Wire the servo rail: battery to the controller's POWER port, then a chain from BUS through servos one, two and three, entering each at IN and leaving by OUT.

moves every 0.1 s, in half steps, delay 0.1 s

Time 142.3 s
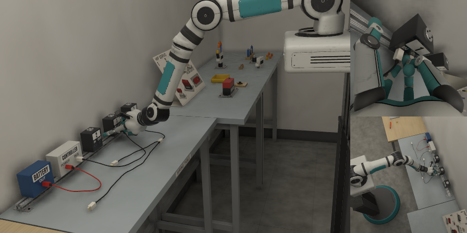C520 R429641627432542560566499575072t500409647i490504630m506519649r513483593l500493644e522527578

R504494500i520491515
R506494500i506498506l504509496
R508494499i509498509l506509495
R510494498i505499505l508508494
Ri504499504l509508494
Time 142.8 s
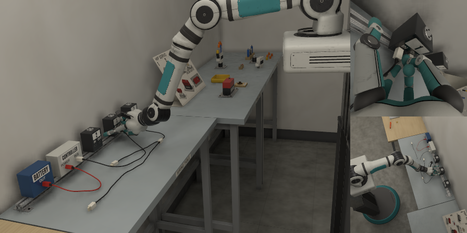C520 R430641627432541560566499575072t500409647i492503632m507517650r513483593l500492644e522526578

Ri503499503l509508494
hold
hold
Ri495502491m502502500l491505501
Rm502504500l487505502
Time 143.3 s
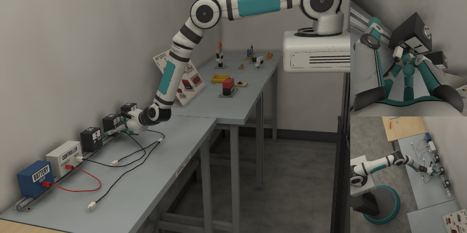C520 R431641626432541561566499575072t500409647i492503632m509517650r513483593l502492644e522526578

Ri495501491m503505500l487504502
Ri497500494l486506501
Ri498500496m500500501l486506500
Rl486504501
Rm498497500l485500503
